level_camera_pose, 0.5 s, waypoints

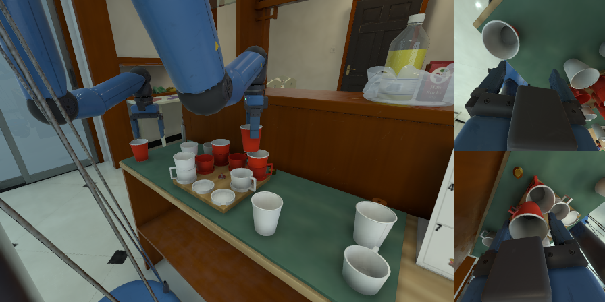R 83 204 671, 0 100 0, 4 0 -100, 76. L -324 254 808, 1 100 0, 100 -1 5, 92. Base. Camera 393, -1 38 92, 100 2 0
R521551418500600500504500400076 L419564452501600500600499505092 B500500500

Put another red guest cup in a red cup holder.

R521552418500600500504500400064
